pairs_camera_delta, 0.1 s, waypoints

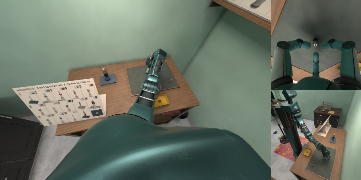R 135 -166 827, 0 52 86, 42 78 -47, 31, tips 0 -24 137, 21 12 136, -20 12 136. Base. Camera 1493, 0 -52 -86

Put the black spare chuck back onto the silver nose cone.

position x=+0 y=+8 z=+13 rotation rx=-0.2 ry=-0.3 rz=+0.1 grip=-1 thumb thumb_x=+0 thumb_y=+0 thumb_z=+0 index index_x=+0 index_y=+0 index_z=+0 middle middle_x=+0 middle_y=+0 middle_z=+0 | base forward=+0 left=+0 turn_left=+0.0
